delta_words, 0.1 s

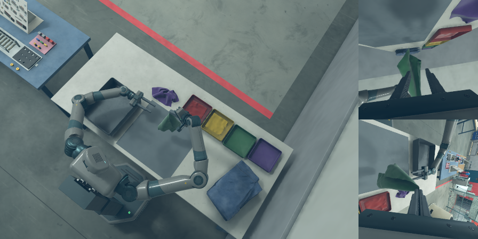R 34 1717 673, -49 70 51, -49 -71 51, 1. L -115 1980 804, 86 9 -51, 51 0 86, 49. Base. Camera 2976, 5 94 34, 100 -5 0

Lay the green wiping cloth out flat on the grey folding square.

R right 0 tipaway 0 close 1 L left 1 B483462500
